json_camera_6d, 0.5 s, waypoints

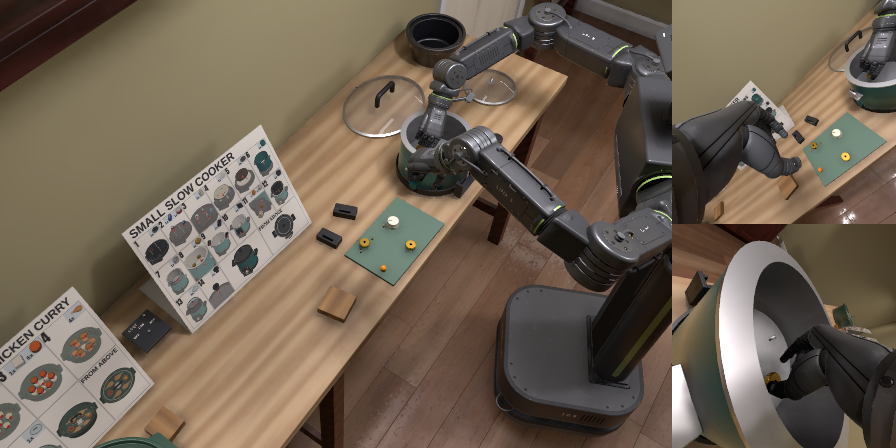R 243 -208 1806, -26 55 79, -15 78 -60, 19, tips 12 17 105, 13 61 105, 5 36 62, -8 34 55, -18 32 50. L 189 -92 1420, 1 60 80, 76 52 -39, 20, tips 13 -17 104, 13 -62 105, 6 -37 62, -9 -34 55, -19 -34 49. Base. Camera 1399, 0 -60 -80
{"right": {"position": [0.243, -0.208, 1.806], "rotation": [0.953, 0.277, 0.124, -0.150, 0.785, -0.601], "gripper": 0.019, "thumb": [0.012, 0.017, 0.105], "index": [0.013, 0.061, 0.105], "middle": [0.005, 0.036, 0.062], "ring": [-0.008, 0.034, 0.055], "little": [-0.018, 0.032, 0.050]}, "left": {"position": [0.189, -0.092, 1.420], "rotation": [0.649, -0.614, 0.449, 0.761, 0.515, -0.395], "gripper": 0.020, "thumb": [0.013, -0.017, 0.104], "index": [0.013, -0.062, 0.105], "middle": [0.006, -0.037, 0.062], "ring": [-0.009, -0.034, 0.055], "little": [-0.019, -0.034, 0.049]}, "base": [0.000, 0.000, 0.000]}

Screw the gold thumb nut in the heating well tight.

{"right": {"position": [0.245, -0.208, 1.804], "rotation": [0.957, 0.254, 0.140, -0.121, 0.788, -0.604], "gripper": 0.029, "thumb": [0.012, 0.008, 0.106], "index": [0.013, 0.072, 0.107], "middle": [0.004, 0.038, 0.076], "ring": [-0.008, 0.034, 0.055], "little": [-0.018, 0.032, 0.050]}, "left": {"position": [0.189, -0.092, 1.420], "rotation": [0.649, -0.615, 0.448, 0.761, 0.516, -0.395], "gripper": 0.020, "thumb": [0.014, -0.016, 0.104], "index": [0.014, -0.061, 0.105], "middle": [0.006, -0.037, 0.062], "ring": [-0.009, -0.034, 0.055], "little": [-0.018, -0.034, 0.049]}, "base": [0.000, 0.000, 0.000]}
